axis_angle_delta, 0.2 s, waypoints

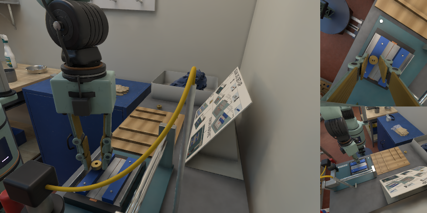R 638 -38 76, 0 0 -100, 93 37 0, 34. Camera 899 -373 439, -23 87 -44, 96 28 5

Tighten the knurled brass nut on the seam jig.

position: 0.0 0.0 0.1; rotation: 0.00 0.00 1.00 20.0
